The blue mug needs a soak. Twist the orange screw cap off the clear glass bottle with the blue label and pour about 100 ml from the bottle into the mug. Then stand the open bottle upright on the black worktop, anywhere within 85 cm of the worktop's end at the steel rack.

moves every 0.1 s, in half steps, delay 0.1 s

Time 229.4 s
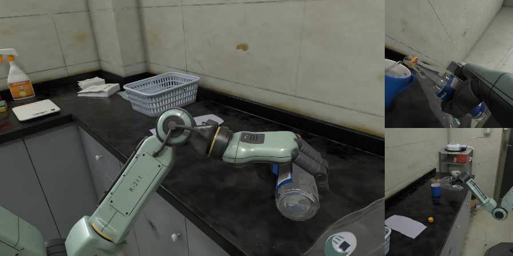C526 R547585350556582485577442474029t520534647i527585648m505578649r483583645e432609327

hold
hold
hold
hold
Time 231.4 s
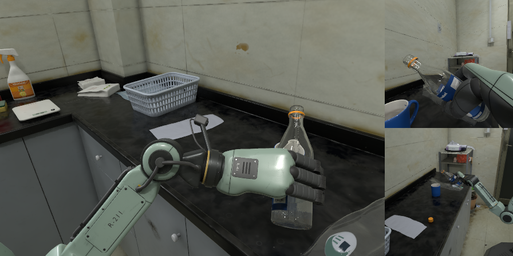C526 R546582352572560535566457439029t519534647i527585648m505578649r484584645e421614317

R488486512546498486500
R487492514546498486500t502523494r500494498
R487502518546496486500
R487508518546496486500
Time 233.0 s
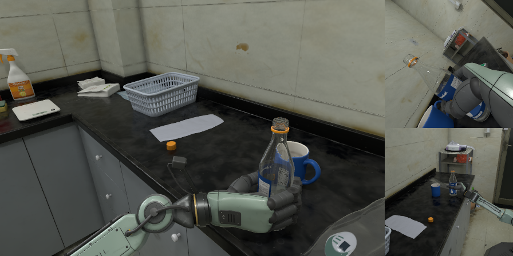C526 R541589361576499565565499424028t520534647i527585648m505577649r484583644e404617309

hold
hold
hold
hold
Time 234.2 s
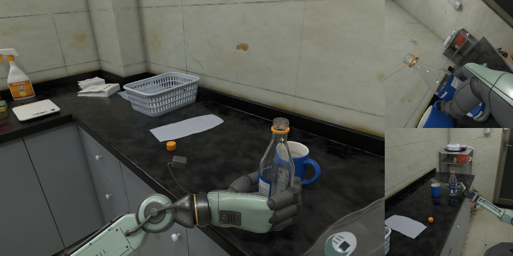C526 R541589361576499565565499424026t520535647i527585648m505576649r484582644e404617309

Rt501520494i499484497m501492497r500496499
hold
hold
Ri500485497m500494498
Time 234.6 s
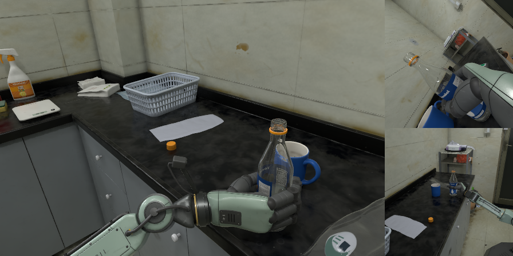C526 R541589361576499565565499424024t520536647i526583648m506574648r484581644e404617309

R498500499500500500500t501512498i500492499m500497499r500498500
Rt500501500i500499500m500499500r500499500
Rt500500499i500501500m500501500r500501500
Rt500501500
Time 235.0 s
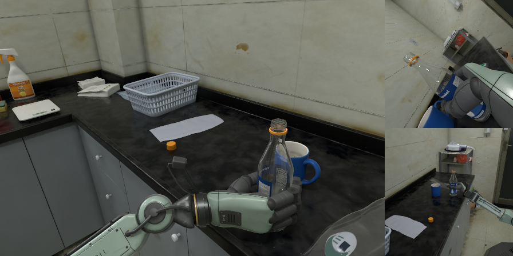C526 R541589361576499565565499424027t520534647i527585648m506575648r483581644e404617309

Rt500501500m500501500r500501500
Rt501500500i499500500r500501500
Rt500497500i500503500m500504500r500505500
R500500500t500489501i500510501m500512500r500509501
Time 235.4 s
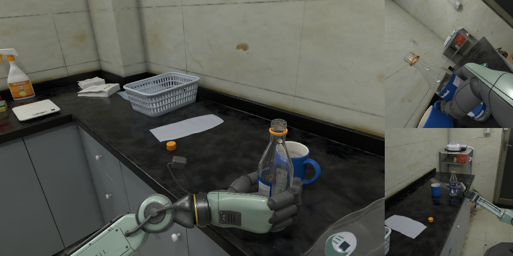C526 R541589361576499565565499424030t520533647i526587648m506577649r483583644e404617309

Rt499483501i501516501m500521500r500513501
Rt499483501i501517501m500519501r500513501
Rt500486501i501512501m499515501r500512500
Rt500488501i500509501m499511501r500511500
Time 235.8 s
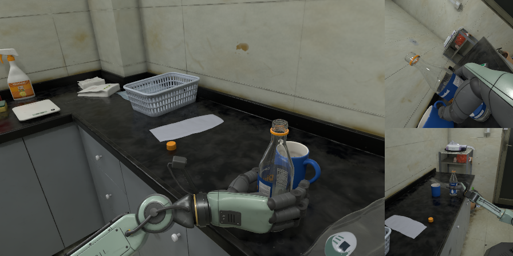C526 R541589361576499565565499424067t519516648i527605650m506598649r483598645e404617309

Rt500488500i500509500m500510500r500511500
Rt500489500i500510500m500510500r500511500
Ri500506500
Ri500501500
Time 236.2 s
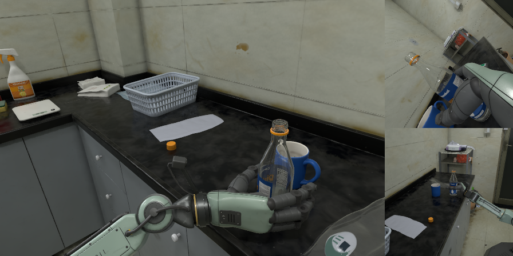C526 R541589361576499565565499424097t519500649i527618650m505612650r483613645e404617309

R496500498i500498500
R491502496i500498500
R482502487i500498500
R473498478i500497500
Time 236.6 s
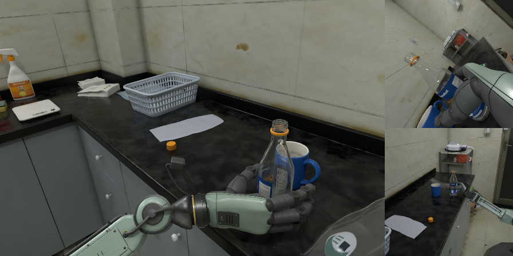C526 R539590360576499565565499424097t519499649i527616650m505613650r483614645e403617309

R463496470
R454496461
R448492456
R443486451
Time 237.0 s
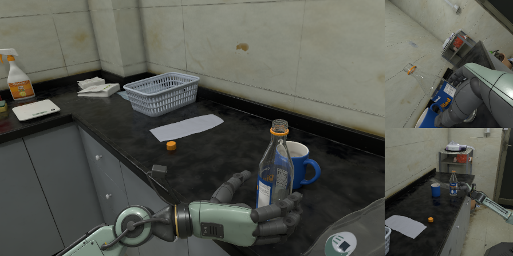C526 R530589353576499565565499424096t519499649i527613650m505613650r483614645e394617304

R441482450
R444480454
R455480464
R471486473
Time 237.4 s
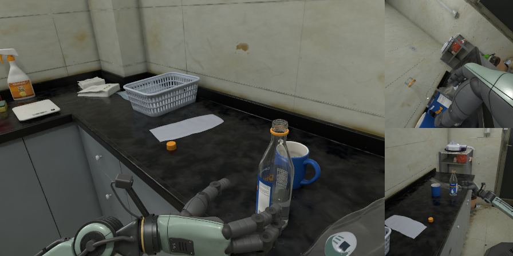C526 R518585342576499565565499424096t519499649i527613650m505613650r483614645e380615299

R483492485
hold
hold
hold
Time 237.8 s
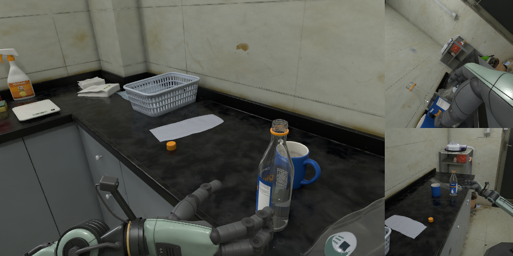C526 R515583339576499565565499424096t519499649i527613650m505613650r483614645e374614297

hold
hold
hold
hold
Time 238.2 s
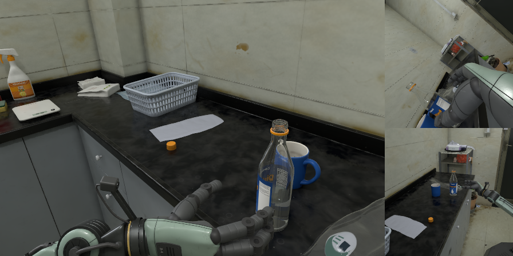C526 R515583340576499565565499424096t519499649i527613650m505613650r483614645e374614297

hold
hold
hold
hold
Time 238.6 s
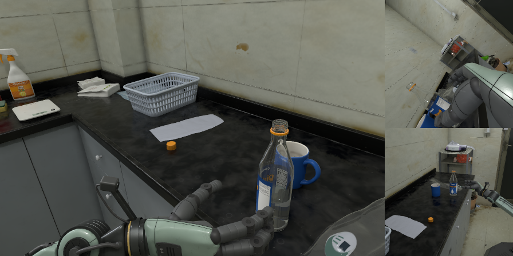C526 R515583340576499565565499424096t519499649i527613650m505613650r483614645e374614297

hold
hold
hold
hold
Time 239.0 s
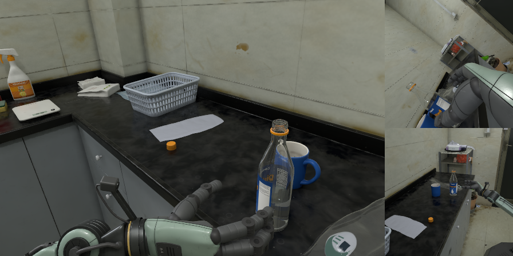C526 R515583340576499565565499424096t519499649i527613650m505613650r483614645e374614297

hold
hold
hold
hold
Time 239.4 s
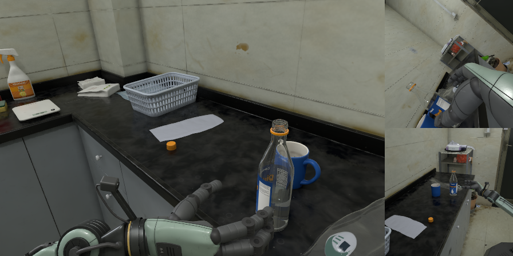C526 R515583340576499565565499424096t519499649i527613650m505613650r483614645e374614297

done
